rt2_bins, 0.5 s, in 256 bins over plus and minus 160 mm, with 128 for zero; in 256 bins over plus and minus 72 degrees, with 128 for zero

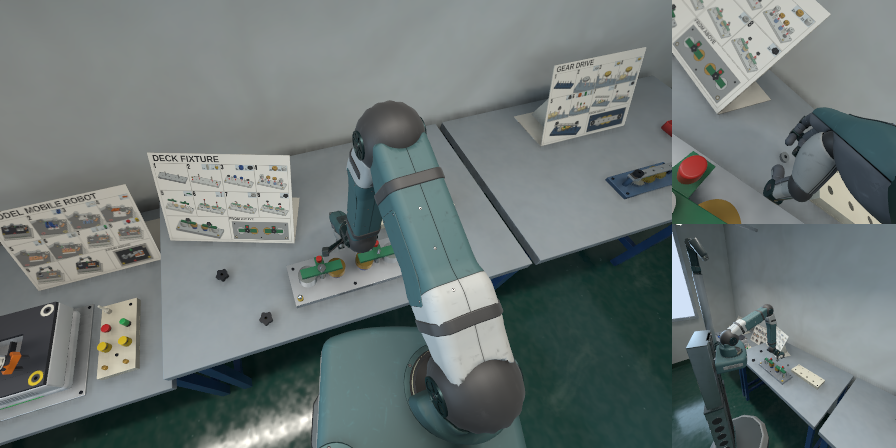R 508 191 82, 7 8 -99, 95 30 9, 22, tips 17 21 106, 17 72 108, 6 44 74. Base. Head 2 58. Camera 9 176 947, 53 2 -85, 3 -100 0

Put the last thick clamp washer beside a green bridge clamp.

0 184 108 95 152 139 89 198 128 128 128 128 128 128 128 128 128 128 128 128 128 128
